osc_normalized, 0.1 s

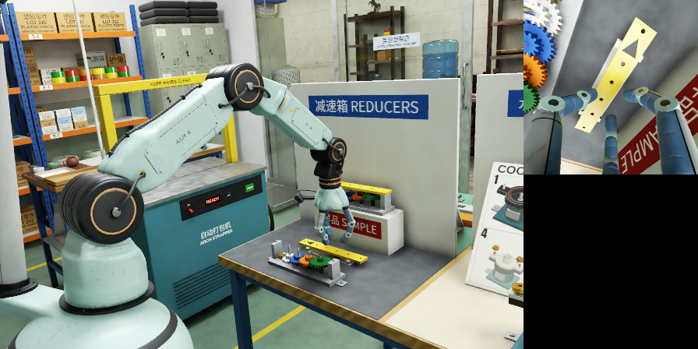R 556 -220 54, 0 0 -100, 95 -33 0, 42, tips 0 -29 147, 25 14 146, -25 15 147. Base. Camera -543 -629 553, 84 48 -25, 47 -88 -9

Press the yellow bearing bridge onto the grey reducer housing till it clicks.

[0.001, 0.000, -0.028, 0.000, 0.000, 0.000, 0.21, 0.000, 0.000, 0.000, 0.000, 0.000, 0.000, 0.000, 0.000, 0.000, 0.000, 0.000, 0.000]
